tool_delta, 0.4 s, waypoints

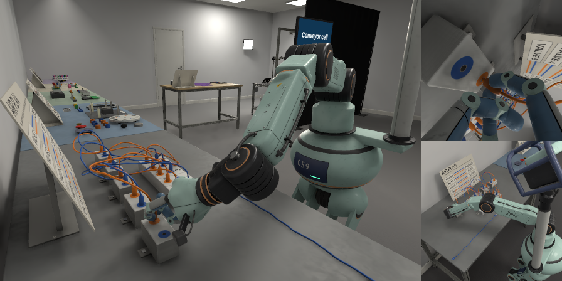R -119 319 482, -75 56 35, -46 -82 34, 17, tips 0 28 103, 11 -2 142, -11 2 143. Base. Camera 390, 0 30 95, 100 -1 0

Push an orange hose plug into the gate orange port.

R499495503500500500496t500500500i481499490m518495489 B500500500
